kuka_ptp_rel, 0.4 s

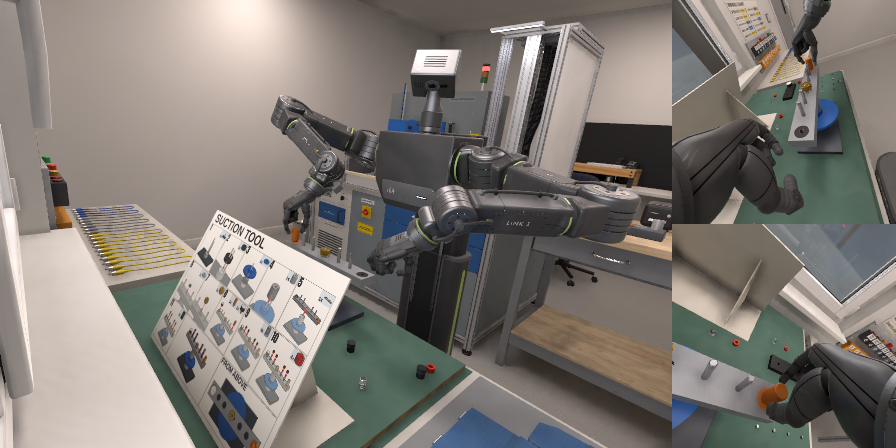R joints 116 35 -125 133 58 -78 121, 442 -126 988, 0 0 -100, 95 -30 0, 16, tips 12 19 104, 13 58 105, 6 37 54, -8 35 48, -19 34 44. L joints 67 71 -72 113 107 -57 -17, 440 211 982, -21 -15 -96, -57 82 0, 17, tips 14 -19 90, 14 -60 92, 5 -37 62, -8 -34 55, -18 -33 50. Torso joints 740. Base. Camera 992 625 1273, -66 -70 -27, -74 66 8

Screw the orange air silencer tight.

R: PTP_REL {A1 1.22, A2 2.10, A3 -1.64, A4 1.19, A5 -2.75, A6 4.61, A7 -5.85}
R: GRIP(16.5)
R: SET_middle({middle_x 0.0, middle_y -0.1, middle_z 4.0})
R: SET_little({little_x 0.8, little_y 0.5, little_z 2.2})
L: PTP_REL {A1 -0.04, A2 0.02, A3 -0.03, A4 0.05, A5 -0.05, A6 0.07, A7 0.01}
L: GRIP(17.3)
